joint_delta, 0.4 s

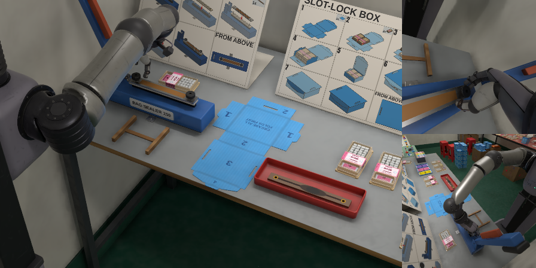R joints 104 -1 24 46 10 -76 -118, 543 8 96, 0 0 -100, -57 82 0, 35, tips 13 16 104, 20 63 106, 5 63 105, -8 34 55. Torso joints 772. Camera -685 -938 1239, 64 39 -67, 49 -87 -3

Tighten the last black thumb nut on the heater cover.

R388429498258444300393500t500500500i500500500m500500500r500500500
